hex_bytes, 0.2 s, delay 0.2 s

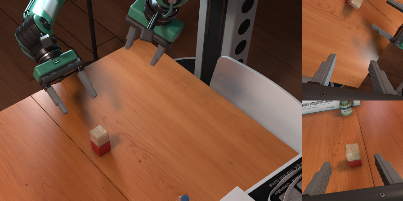R -185 834 801, 55 49 -67, -77 -1 -64, 75. L -24 687 815, -29 95 15, -83 -33 45, 58. Camera 952, 0 72 69, 100 1 0

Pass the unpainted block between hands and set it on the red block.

8087FA7F880680680D50D800802801800800801782
